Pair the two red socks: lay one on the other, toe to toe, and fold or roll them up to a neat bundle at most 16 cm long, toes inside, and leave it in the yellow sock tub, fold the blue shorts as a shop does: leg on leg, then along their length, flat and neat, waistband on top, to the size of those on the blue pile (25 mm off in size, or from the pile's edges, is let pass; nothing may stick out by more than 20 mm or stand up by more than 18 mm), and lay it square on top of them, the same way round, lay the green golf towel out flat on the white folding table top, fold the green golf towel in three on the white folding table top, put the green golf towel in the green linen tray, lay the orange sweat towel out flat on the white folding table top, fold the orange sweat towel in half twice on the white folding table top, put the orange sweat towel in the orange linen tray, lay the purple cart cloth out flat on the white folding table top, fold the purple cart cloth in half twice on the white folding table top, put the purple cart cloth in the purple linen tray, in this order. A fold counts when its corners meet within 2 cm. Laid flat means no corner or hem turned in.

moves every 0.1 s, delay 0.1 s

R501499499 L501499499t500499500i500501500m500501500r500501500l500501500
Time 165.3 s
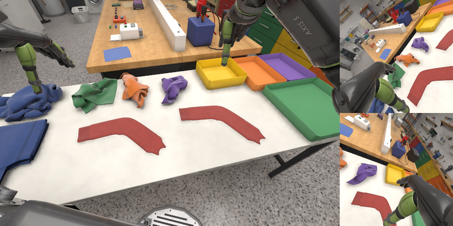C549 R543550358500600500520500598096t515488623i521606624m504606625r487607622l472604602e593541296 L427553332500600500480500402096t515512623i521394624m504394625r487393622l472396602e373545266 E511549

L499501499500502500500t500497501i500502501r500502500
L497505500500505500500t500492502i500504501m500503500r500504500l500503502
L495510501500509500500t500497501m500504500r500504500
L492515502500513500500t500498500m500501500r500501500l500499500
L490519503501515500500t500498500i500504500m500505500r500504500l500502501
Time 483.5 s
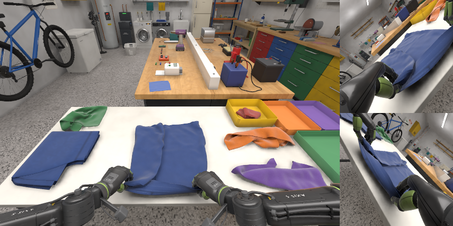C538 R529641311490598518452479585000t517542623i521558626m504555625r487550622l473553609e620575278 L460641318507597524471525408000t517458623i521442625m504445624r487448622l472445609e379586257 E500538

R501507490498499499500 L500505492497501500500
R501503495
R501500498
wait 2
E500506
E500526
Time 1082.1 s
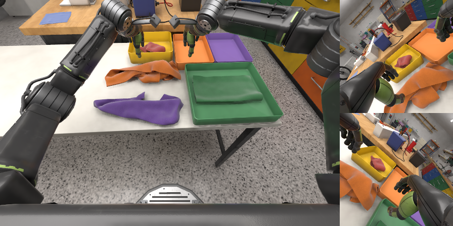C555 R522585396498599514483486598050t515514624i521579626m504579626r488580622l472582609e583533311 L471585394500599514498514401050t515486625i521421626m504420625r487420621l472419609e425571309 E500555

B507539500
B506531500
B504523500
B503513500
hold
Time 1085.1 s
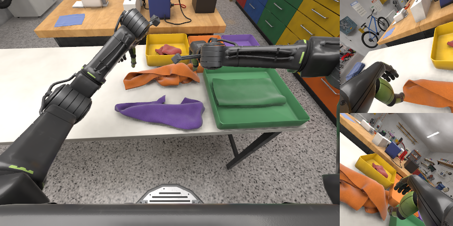C555 R528595385501592539491462592048t515515624i521578626m504578626r488578622l473580609e595540307 L457594386493600505578509437045t515483624i521423626m504423625r487422621l472420609e434574311 E500555

R502509496504502499500 L494508495499483499500
R502509497504501499500 L495507495500484499500m500501500l501501500e506494504
R502509498503501500500 L495508496500484499500e496479507
R502509498503502500500 L494509496499483499500e495474507
R502509498504502500500e497507502 L493508496500483498500e501480506
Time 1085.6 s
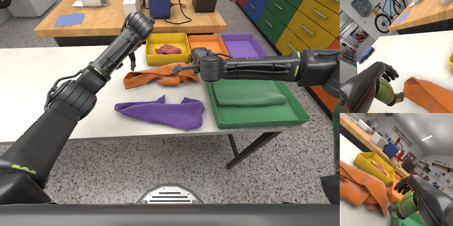C555 R529599384503589545494455589046t515516624i521577626m504578626r488578622l473580609e595545307 L453599384494600502595506468044t515482624i521424626m504424625r487423621l473421609e437567314 E500555

R502512498504501499500 L494510496500483498500r500501500e507488504
R501512499504501499500 L496511496500483498500e511491503
R501515499503501500500 L496513496500483498500e514496502
R502515500503501500500 L496513496500484498500
R502516500503501500500 L497514496500484498500t500499500i500502500l500501500
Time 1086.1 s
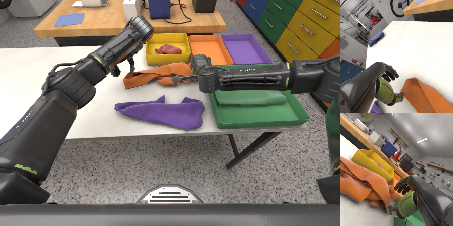C555 R530606384505586551495449586046t515516624i521577626m504578626r488578622l473580609e595549308 L451605383497600501600503497043t515482624i521424626m504424625r487424621l473421609e440564315 E500555

R502514500503501500500 L497513497500486499500i500501500
R501511500502501500500 L497511497500488499500
R501508500502501499500 L498507497500491499500
R500505500 L499504497500494500500
L499501498
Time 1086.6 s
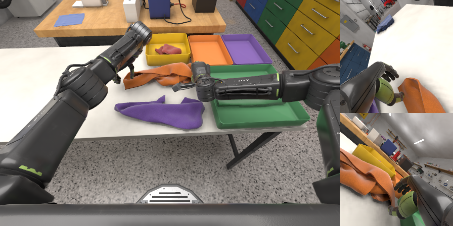C555 R531614385506584554497446584046t515516624i521577626m504578626r488578622l473580609e593556308 L450612382500600500598500522042t515482624i521425626m504424625r487424621l473422609e448564315 E500555

hold
hold
L499499498
hold
R500499500 L499500498
R500501501 L499502497500499499500
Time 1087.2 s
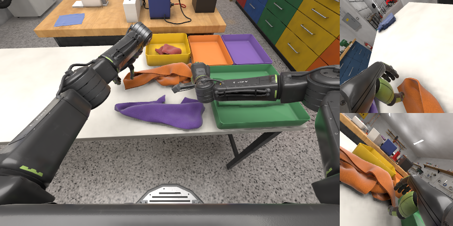C555 R531614385507583555497445584046t515516624i521577626m504578626r488578622l473580609e593556308 L450613381499600500597501524042t515482624i521425626m504424625r487424621l473422609e449563315 E500555

R500502502 L498504497
R500503504 L498506497500499499500
R500503506 L498507496
R500502506 L498507496501499500500
R501500507500501500500 L498506497
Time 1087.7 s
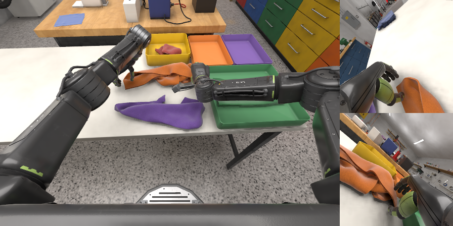C555 R531616387507583555497445584046t515516624i521577626m504578626r488578622l473580609e592557308 L449616381501600500597500525042t515482624i521425626m504424625r487424621l473422609e449565315 E500555

R500500507e494498503 L498505498
R500499508 L498504498
R500498508 L499503498
R500499508 L500503498
R500499507 L500502498
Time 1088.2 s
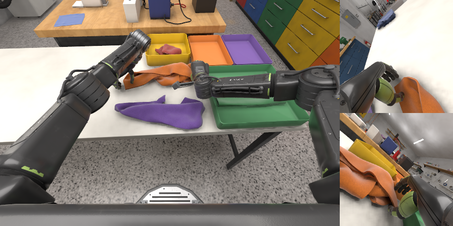C555 R532617391507584554497446584046t515516624i521577626m504578626r488578622l473580609e590557309 L449619380500600501597500526042t515482624i521425626m504424625r487424621l473422609e448567314 E500555

R500498506
R499498504 L499499498
R499499502
hold
hold
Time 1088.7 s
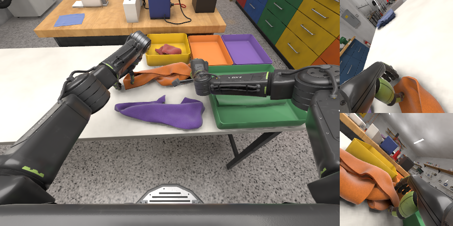C555 R532617395507584554497446584046t515516624i521577626m504578626r488578622l473580609e588558310 L448620380500600501597500526042t515482624i521425626m504424625r487424621l473422609e448568314 E500555

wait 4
L499498497
hold
L499499498
hold
hold
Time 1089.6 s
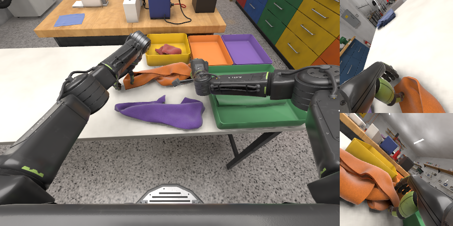C555 R532617395507584554497446584046t515516624i521577626m504578626r488578622l473580609e588558310 L448620380500600501597500526042t515482624i521425626m504424625r487424621l473422609e447568314 E500555

R500499498i500499500m500499500r500493500l500494500
Rt500506499i500496499m500498499l500493500
R499500498t500512498i500493499m500496499
R499500498t501515498i500492499m500495499r500497500l500497500
Rt501512498i500493499m500495499r500498500l500498500
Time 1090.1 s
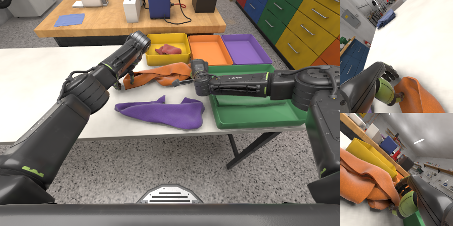C555 R532617394507584555498446584035t515523623i521572625m504575625r488572622l473574609e588558310 L448620380500600501597500526042t515482624i521425626m504424625r487424621l473422609e448568314 E500555

R500499497t500509498i500494499m500495499r500496500l500496500
Rt500506499i500495499m500495500r500495500l500495500
R500500498t500505500i500496500m500496500
R499500498i500496500m500497500r500497500l500497500
Rt500504500i500496500m500497500r500497500l500497500
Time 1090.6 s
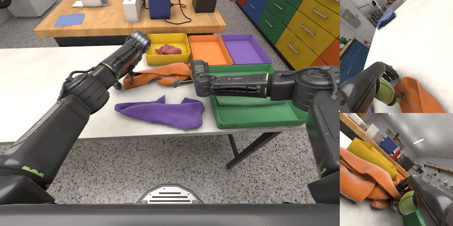C555 R532618394507584555498446584015t516536622i521564624m504568624r488566622l473568609e589558310 L448620380500600501597500526042t515482624i521425626m504424625r487424621l473422609e448568314 E500555

R499499498t500504499i500496500m500496500r500496500l500496500
R500499497t500504499i500496500m500496500r500496500l500496500
Rt500504499i500496500m500496500r500496500l500496500
R500499499t500504499i499496499m500497500r500496500l500496500
Rt500505499i499496499m500497500
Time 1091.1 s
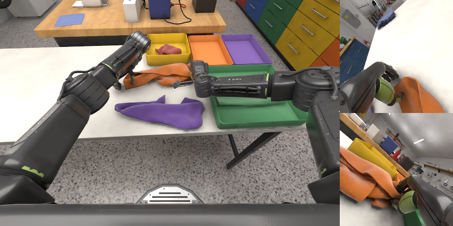C555 R532618393507584555498446584007t516539622i521560625m504562624r488561622l472563609e589558309 L448620380500600501597500526042t515482624i521425626m504424625r487424621l473422609e448568314 E500555

Ri500495499m500497500r500497500l500497500
Rt500505499i500495499
Rt500506498m500498499r500498500l500498500
Ri500494498m500498499r500498500l500498500
Rm500497499 L500500498
Rm500498500 L500501498
L500501498
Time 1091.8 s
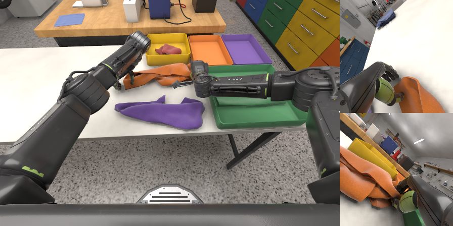C555 R532618393507584554498446584004t516540622i521559625m504559624r488556622l472558609e589558309 L448621380500600501597500526042t515482624i521425626m504424625r487424621l473422609e448568314 E500555

Rt500506498 L499501498
Rt500507498i499493498r500499500l500499500 L499501498
Rm500498499 L499501499
hold
L500501498
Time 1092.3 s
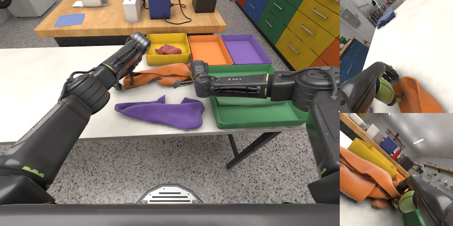C555 R532618393507584555498445584004t516540622i521559625m504558624r488555622l472557609e589559310 L448621380501600501597499526042t515482624i521425626m504424625r487424621l473422609e448568314 E500555

hold
Lt500501500
Lt500498500i500503500m500504500r500503500l500503500
L500501498t501497500m500501500r500507500l500506500
L502501498t500497500i500504500m500503500r500503500l500504500
L502500499t500496500i500504500m500504500r500504500l500503500
L502500499t500496500i500506500r500504500l500504500
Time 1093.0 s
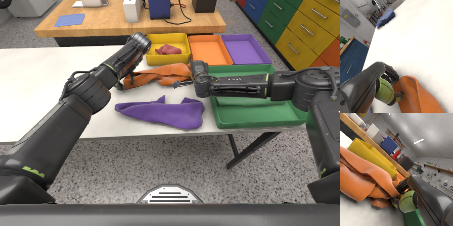C555 R532618393507584555498446584004t516540622i521559625m504558624r488555622l472557609e589559310 L449621381501600501597499526035t515478624i521429626m504427625r487428621l473427609e449568314 E500555

L503501499m500505500
L503501498t501497500i500506499m500505500r500504500l500505500
L502500498t501497500m500505500r500504500l500504500
L503501499t500493501i501506500m500505500r500504500l500505500
L503501499t500497500m500505500r500504500l500504500
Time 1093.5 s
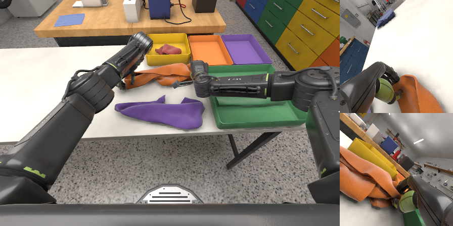C555 R532618393507584555498446584004t516540622i521559625m504558624r488555622l472557609e589559310 L450621381501600501597499526023t515473624i521436625m504434625r487435621l473433609e451567314 E500555

L503501498t501494500i500504500m500505500r500504500l500504500
L502501498i500504500m500505500r500504500l500504500
L502501499i500505500m500505500r500504500l500504500
L502501499t500498501i500505500m500505500r500504500l500504500
L502501498t500498501i500506500m500505500r500504500l500504500
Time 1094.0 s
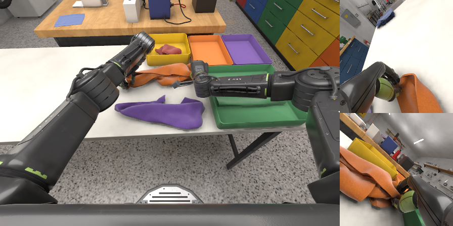C555 R532618394507584555498446584004t516540622i521559625m504558624r488555622l472557609e589559310 L452621382501600501597499526009t514466624i521443626m504442625r487441621l472439609e455565314 E500555

Lt501498501i500506500m500505500r500505500l500504500
Lt501496500i500507499m500505500r500505500l500504500
Lt501495500i500508498m500506500r500505500l500504500
Lm500506499r500505500l500504500
Lt501499500i499504499m500508499r500505500l500505500
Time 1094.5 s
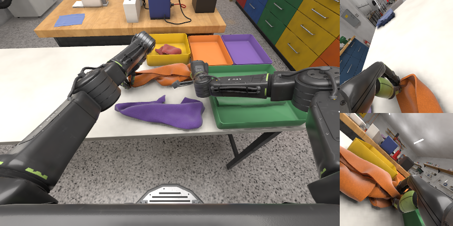C555 R532618394507584555498446584004t516540622i521559625m504558624r488555622l472557609e589559310 L453621382500600501597499526002t514464625i522447626m504446627r487448621l472445609e456565315 E500555

Lt501492498i499507498m500505498r500505500l500505500
Lt502486495i498510496m501506496
L501502497t502481494i498513496m501506496
hold
hold
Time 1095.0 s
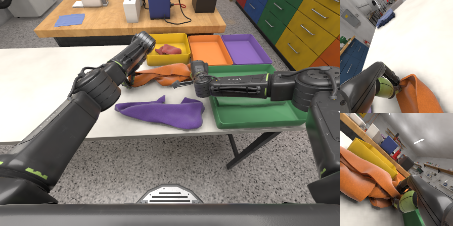C555 R532618394507584554498446584004t516540622i521559625m504558624r488555622l472557609e589559310 L453621382500600501597499526000t514463625i521448626m504448627r487453622l472451609e456565314 E500555

hold
R499493498499499500500 L500497497499501500500
R499487497499499501500 L500492497499503500500
R499481497499499501500e504486500 L499486496499505500500
R498477497498499501500e503482501 L498482496499506500500e479499501
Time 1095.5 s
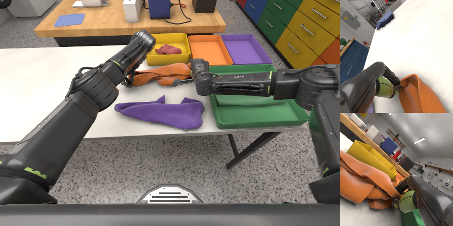C555 R531615393506584553497447584004t516540622i521559625m504558624r488555622l472557609e590557309 L453619381500600500597500523000t514463625i521449626m504448627r487453621l472451609e454565314 E500555

R496476496497499501500 L497479497500509500500e479496502
R496478496497499501500 L497479498500511500500e480497500
R496479497497500500500 L497480499500513500500e480496500
R496483496497500500500 L495481499500514501500e478495500
R495482497497499501500 L494480499500516502500e477493499
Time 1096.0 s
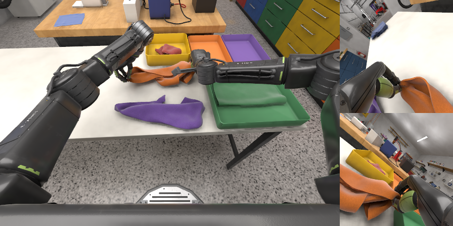C555 R530603391504587549497451587004t516540622i521559625m504558624r488555622l472557609e591548309 L452609381499600500600501503000t514463625i521449626m504448627r487453621l472451609e442564315 E500555

R496483498497499501500 L494481498500517502500
R496483498497500501500 L494481498500518501500
R496485497497500501500 L493482499500518501500
R495484498497500501500i500493498 L493482499500517501500
R496484498497500500500m500498500 L494481499501517501500
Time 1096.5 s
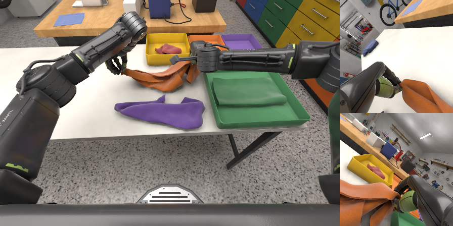C555 R527595390502590544497456590004t516540622i521559625m504558624r488555622l472557609e592542309 L448599381496600500596504471000t515463625i521449626m504449626r487453621l472451609e428561313 E500555

R497482498497499500500 L494480499501517501500
R496482498497499501500t501508498r500499500l500499500 L493481499501516502500
R496482499497500501500m500498499 L492480499501516501500
R496483498497500501500t501509497i499493498 L492480499501516501500
R497481498497500501500i499492498m500497499r500499500l500499500e496486499 L492480499501516501500
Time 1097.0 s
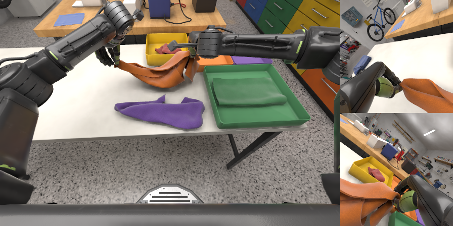C555 R525586390501592538497462592003t516540623i521559625m504557624r488554622l472556609e591536309 L444588381494600504582507442000t515463625i521449626m504450626r487453621l472451609e417557310 E500555

R497481498496499500500 L492480499501516501500e482490492
R497481498496499500500t501509497 L491480499502516501500e480490490
R497481499496500501500i500492497r500499500l501499500 L490480499502516501500e481491490
R497483498496500501500 L489482499502516501500e481494489
R497481499497500500500t501510496i500492497 L489480500502515501500
